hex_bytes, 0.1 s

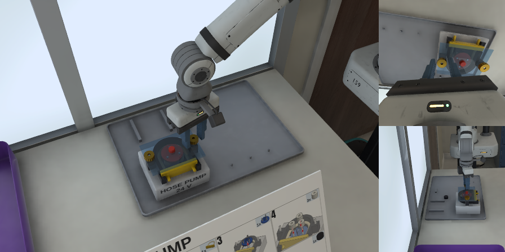R 1 689 566, 0 100 0, -80 0 -60, 33. Camera 794, -1 75 66, 100 1 0

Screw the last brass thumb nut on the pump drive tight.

80080080080180355EB38
